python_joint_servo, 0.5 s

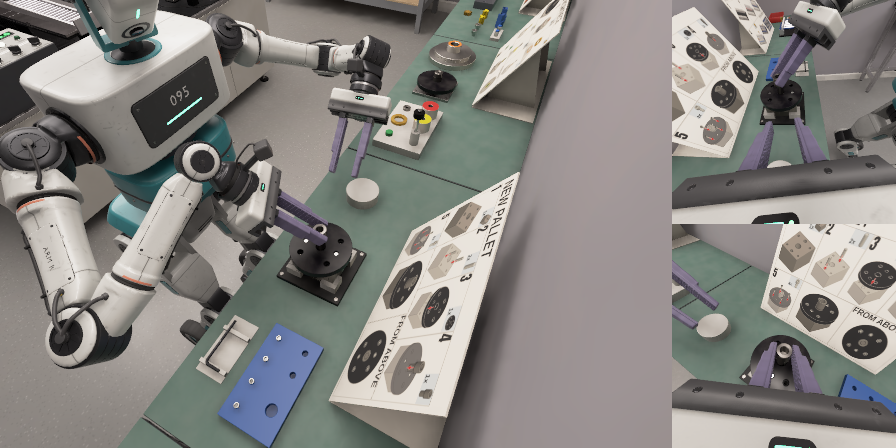R joints 64 35 -57 131 -134 91 52, 480 -54 132, 63 32 -71, 45 -89 0, 27. L joints 48 52 -32 111 -77 76 -34, 452 110 147, 12 -78 -62, -99 -15 0, 40. Torso joints 315. Base. Camera 710 -409 695, -29 54 -79, 89 46 -1
right.servo_j([1.112, 0.609, -0.989, 2.290, -2.339, 1.589, 0.907])
right.gripper.move(0.027)
left.servo_j([0.846, 0.900, -0.567, 1.943, -1.336, 1.319, -0.598])
left.gripper.move(0.040)
torso.move(0.315)
base.move(0.000, 0.000, 0.000)

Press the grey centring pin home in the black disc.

right.servo_j([1.089, 0.616, -1.006, 2.294, -2.371, 1.572, 0.907])
right.gripper.move(0.000)
